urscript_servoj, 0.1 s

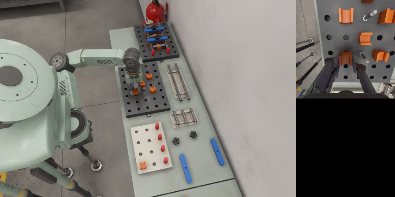R joints -101 105 68 119 66 101 67, 525 235 81, 0 0 -100, 100 0 0, 29. Torso joints 581. Base. Camera 462 -431 1006, 11 54 -84, 98 -20 0
servoj([-1.7695, 1.8280, 1.1887, 2.0832, 1.1498, 1.7613, 1.1666])
rq_move(193)
set_torso([0.581])
set_base([0.000, 0.000, 0.0000])

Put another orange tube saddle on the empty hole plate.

servoj([-1.7686, 1.8233, 1.1959, 2.0874, 1.1566, 1.7563, 1.1650])
rq_move(252)
